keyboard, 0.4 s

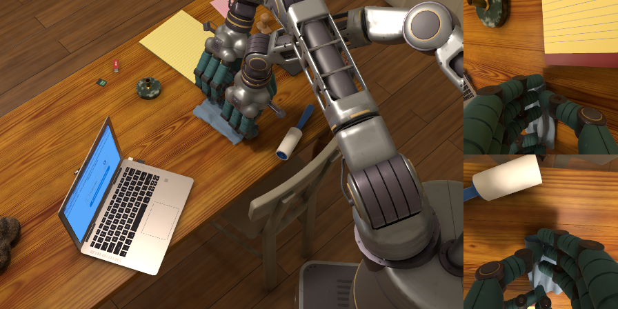R 81 1628 1164, -6 100 6, -71 0 -71, 0, tips 0 -11 230, 37 6 232, 0 15 235, -37 7 232. L -20 1636 1290, -29 89 -36, 65 46 60, 0, tips 0 11 230, 37 -7 232, 0 -16 235, -37 -8 233. Camera 1679, 2 84 54, 100 -2 0

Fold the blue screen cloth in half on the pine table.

R> a16 f10 s17 k1 l1 L> a9 f1 s11 k3 j3
